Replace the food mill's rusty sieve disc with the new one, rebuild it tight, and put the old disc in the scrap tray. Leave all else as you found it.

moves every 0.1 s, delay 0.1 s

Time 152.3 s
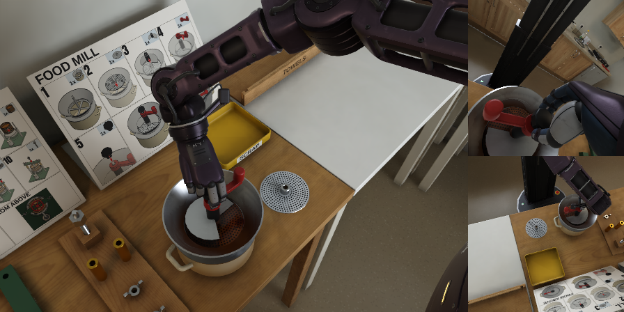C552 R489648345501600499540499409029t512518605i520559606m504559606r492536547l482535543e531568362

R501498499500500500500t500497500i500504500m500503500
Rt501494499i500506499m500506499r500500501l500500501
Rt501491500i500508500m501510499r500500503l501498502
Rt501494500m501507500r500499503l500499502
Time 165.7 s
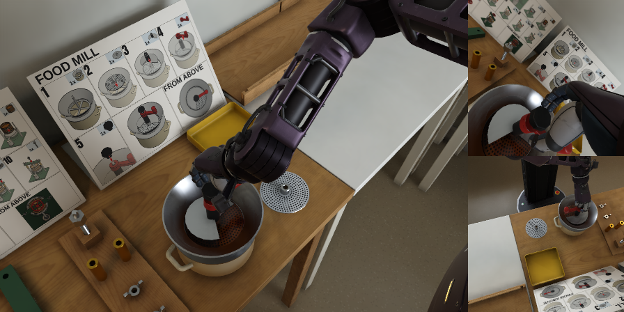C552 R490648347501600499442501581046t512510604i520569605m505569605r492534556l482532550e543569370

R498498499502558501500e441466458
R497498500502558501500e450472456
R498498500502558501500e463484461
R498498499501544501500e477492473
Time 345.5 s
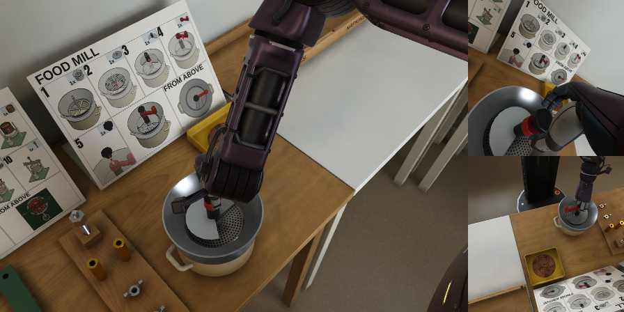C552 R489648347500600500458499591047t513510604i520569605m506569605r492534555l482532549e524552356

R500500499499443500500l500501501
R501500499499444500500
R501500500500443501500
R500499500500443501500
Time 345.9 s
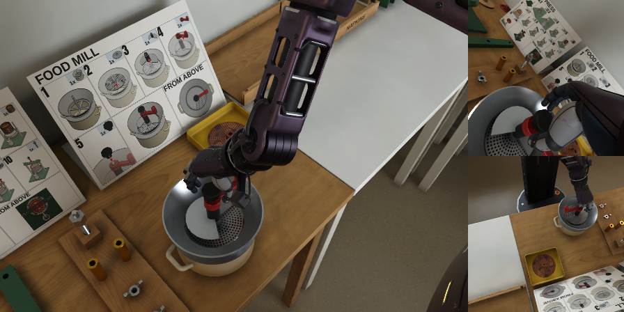C552 R488648346500600500403500525047t513510604i520569605m506569605r492534555l482533550e538549369

R500500500500443501500e537514524
R500499500499446500500e526512516
R499498500499454501500
R497497499499462502500e491497495
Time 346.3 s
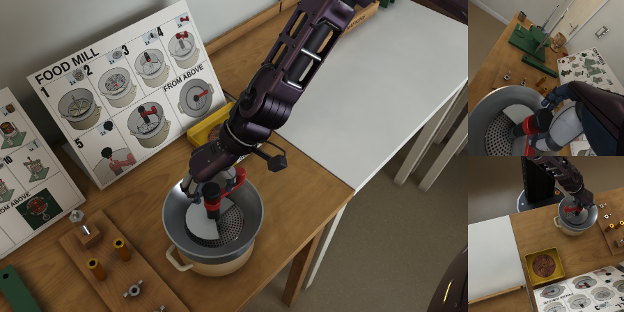C552 R488648346500600500411500454047t513510604i520569605m506569605r492534555l482533550e546552374

R498499499499466500500
R499501499500461499500e489509494
R499500498500452500500
R500500499500446500500
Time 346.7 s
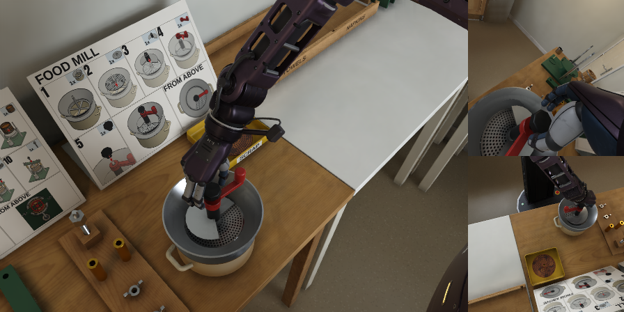C552 R488647345500600499441499419047t513510604i520569605m506569605r492534555l482533550e542552372

R500500499500444500500
R500500499500444499500e487541485
R501499498501444499500
R503500502501460499500
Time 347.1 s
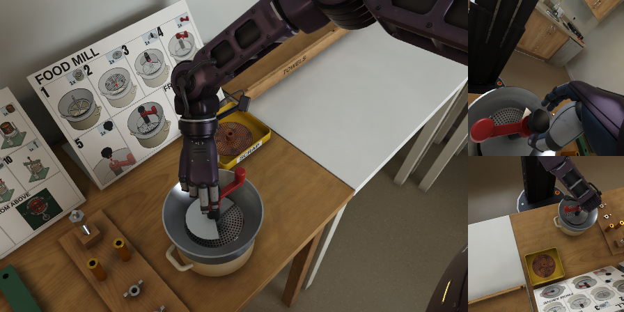C552 R488648345501600500523500403047t513510604i520569605m506569605r492534555l482533550e534566365

R500499498500480500500
hold
R500499497500499500500t500502500i500497500m500498500
R500499498t500505500i500495500m500495500
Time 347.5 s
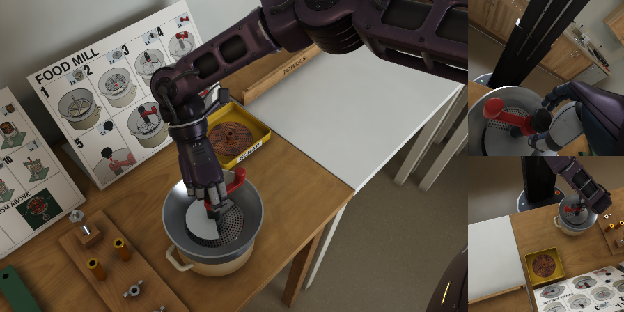C552 R489648345501600500540500408047t513510604i520569605m506569605r492534555l482533550e531568362

Ri500495500
Rt500504500i500495500m500495500
Rt500504500i500496500m500495500
Rt500504500i500496500m500496500
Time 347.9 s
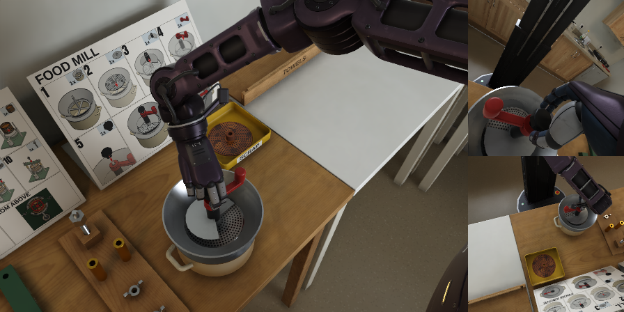C552 R489648345501600500541499409036t513515604i520563605m506563605r492534555l482533550e531568361

Rt500504500i500496500m500496500
Rt500499500i500496500m500496500
Ri500501500m500495500
Rt500508498i499498499m500498499
Rt501520496i499493499m499495498r500500498l500500498
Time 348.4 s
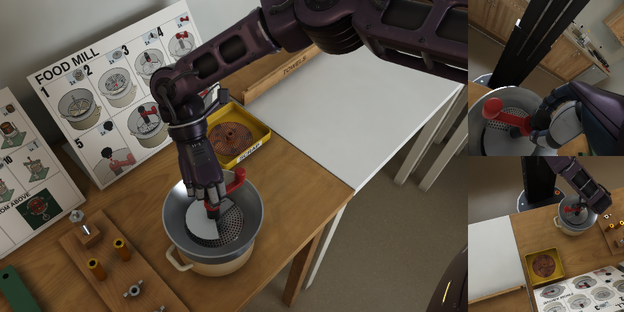C552 R489647345501600500541499409032t513515605i520560605m506559605r492534555l482533550e531568361

Rt501521495i499491498m499492497l501500498
Ri499491498m500491497r500500497l501500498
Ri499490498m500490497l501500498
Rr500500498
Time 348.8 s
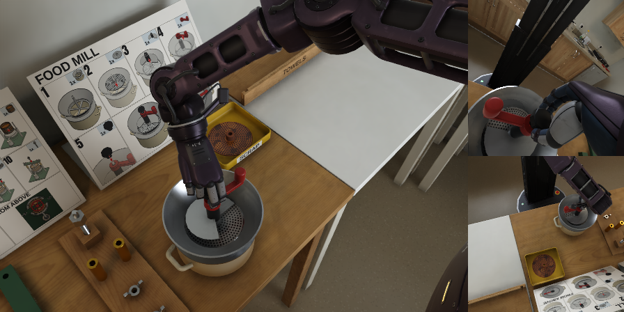C552 R489648345501600500541499409029t512518604i520559605m505558605r492534552l483533547e531568361

Rr500500498l500500498
Rr500500498l500500498
hold
R500500499501506500500r500500498l500500498
R500500499501522500500
R500500499500537500500
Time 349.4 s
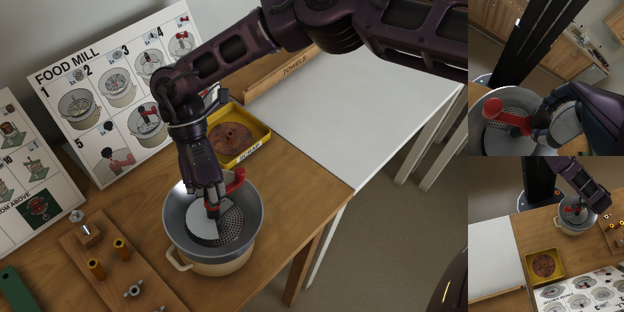C552 R488648345501600500535500406028t512518604i520559605m505558605r492534549l482533544e533567363

R501500499500546500500t502519495r500501498l500501499
R501500498500547500500t503521494i498490497
R501500498500548501500t503524493i498488497m500489496
R500500498500548501500t504526491i498487496m500488495r499501499l500501499
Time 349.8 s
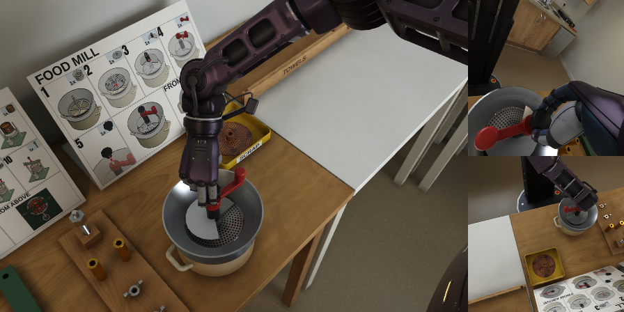C552 R488648345501600500483500401028t512518604i520559605m505558605r492535548l482534543e542563371

R500500498500548500500t504527491
R500500497500544500500r500501500
R500500497500532500500r500501500
R500500497500519500500
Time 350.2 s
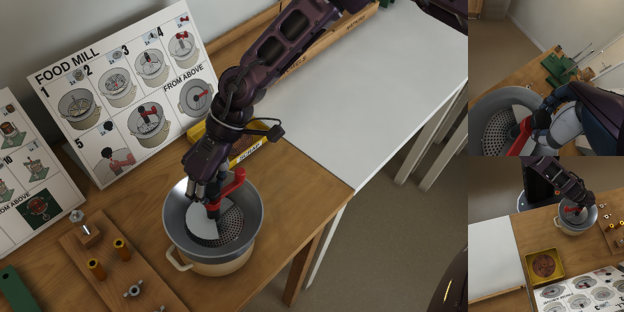C552 R488648346501600499423500436028t511518604i520558605m506558605r492536547l482535542e547554375

R500500497500512500500
R500500498500511500500
R500500497500511501500
R499500497501511501500t506527492i499488497e500498500
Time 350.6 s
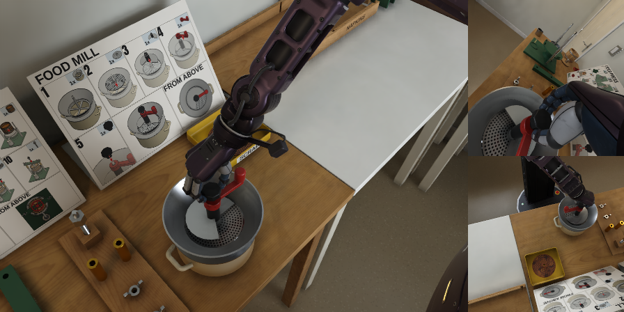C552 R488648346500600499413500451028t511518604i520558605m506558605r491536547l482535542e545551374

R500500497501511500500
R500501498501514499500e503504502
R500501497500526500500
R500500497500539500500e513519507
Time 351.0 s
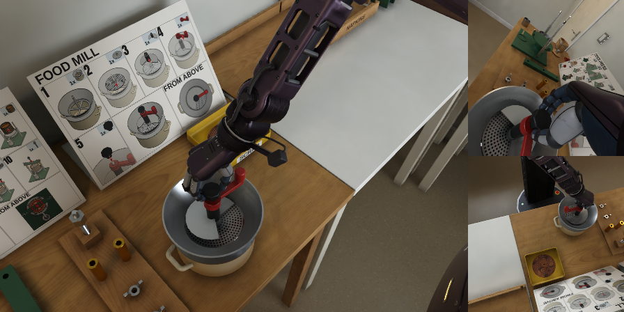C552 R488648346500600499406500465028t512517604i520558605m506558605r491536547l482535542e545551374

R499500497500545500500e517535507
R499501497500547500500e516544504
R500501497500548500500t507528491
R500501497500548500500
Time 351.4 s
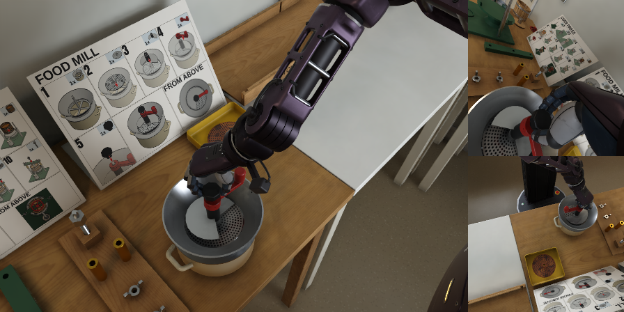C552 R488648347499600499402500522028t511517604i520558605m506558605r491536547l482535542e551562376

R500501497500547500500e479519485
R500501496500547500500e465503479
R499501496501548500500e453488472
R498501496501548499500e448475466
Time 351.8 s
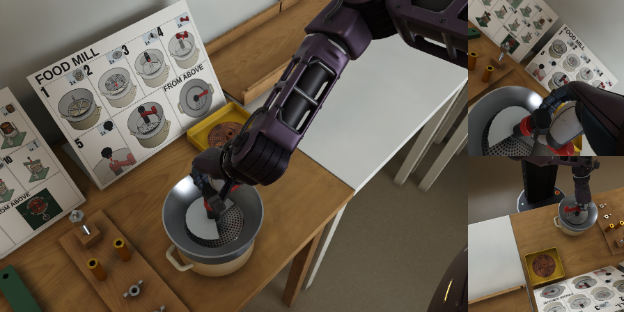C552 R489648347499600499442500582028t513518604i520559605m506558605r491536547l482535542e539568369

R498500497501548499500e452474463
R499500497501548500500e460480463
R499500497501548500500e468486466
R498500497500544500500t505526492i498486496m499488496e477493473
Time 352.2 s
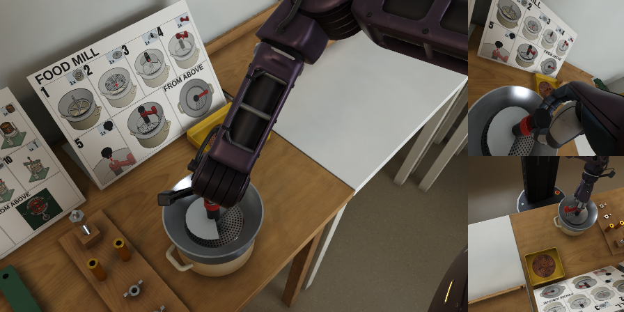C552 R490648347500600501496499600028t513518604i520559605m506558605r491536547l482535542e527560358

R498500497500528500500
hold
hold
Rt504524492i498486496
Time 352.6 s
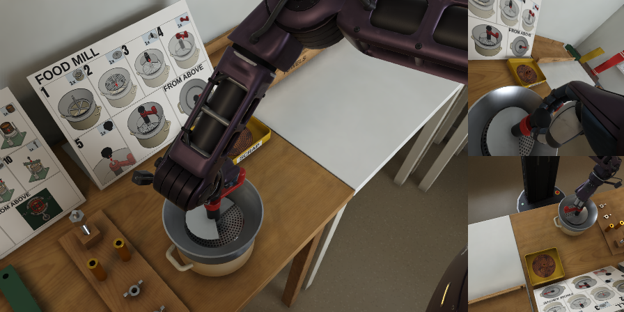C552 R490648347500600501536499593028t514519604i520559605m505558605r491536547l482535542e521559351

Rt502512497i499493498m500494498
Rt500499500i500501500m500501500
Rt500498500i500502500m500502500
Rt500496500i500504500m500504500
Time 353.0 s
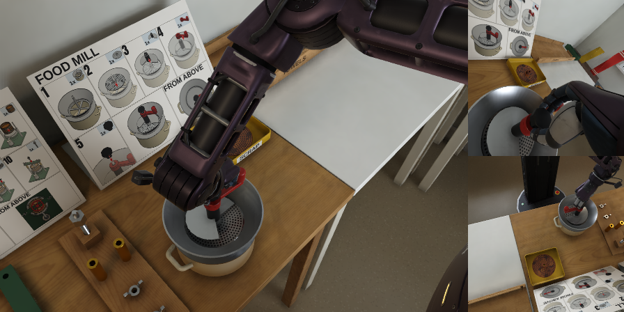C552 R490648347500600501536499593032t514517604i520562605m505561605r491536547l482535542e521559351

Rt500490500i500509500m500509500r500499502l500499502
Rt499492500i500509500m500510500r500498503
R500500499t499496500i500504500m500505500r500498505l501498505
Rl500500503
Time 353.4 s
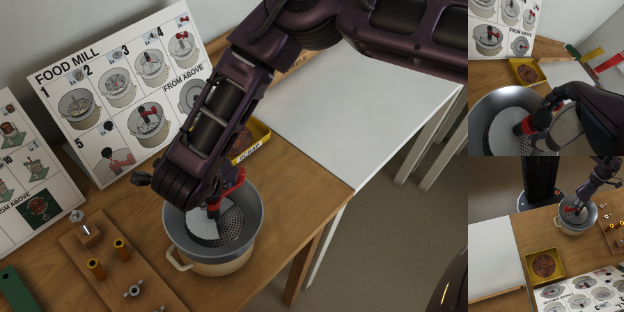C552 R489648346500600501536499593049t513509604i520570605m505570605r492534550l482534545e521559351

R501500499500487500500m500499500l500500502e500491500
R500500500500466500500t500501500r500500502l500500501
R500499499500449500500l500500501e512487517
R501500499499444500500r500500502l500500501
